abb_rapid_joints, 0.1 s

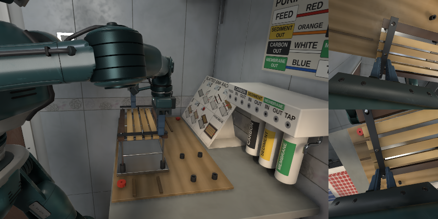R joints 97 -1 -100 75 -81 82 70, 454 76 164, 0 0 -100, -8 100 0, 15. L joints 64 78 -60 124 90 -95 49, 354 327 179, 1 -4 -100, 7 -100 4, 15. Torso joints 403. Base. Camera 398 -526 432, 11 95 -31, 99 -10 3
T_ROB_R: MoveAbsJ [96.5,-0.6,-99.9,75.4,-80.9,82.1,70.0], vmax, fine, tool0;
T_ROB_R: g_MoveTo 14.8;
T_ROB_L: MoveAbsJ [63.8,78.4,-59.6,124.2,89.7,-94.8,48.6], vmax, fine, tool0;
T_ROB_L: g_MoveTo 14.9;
Set_torso [403.4];
Set_base [0.0,0.0,0.0];

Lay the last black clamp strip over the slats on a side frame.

T_ROB_R: MoveAbsJ [96.5,-0.6,-100.1,75.5,-81.2,81.8,70.2], vmax, fine, tool0;
T_ROB_R: g_MoveTo 0.0;
T_ROB_L: MoveAbsJ [63.2,78.4,-60.0,124.1,89.2,-94.2,48.5], vmax, fine, tool0;
T_ROB_L: g_MoveTo 0.0;
Set_base [-0.2,0.1,0.0];
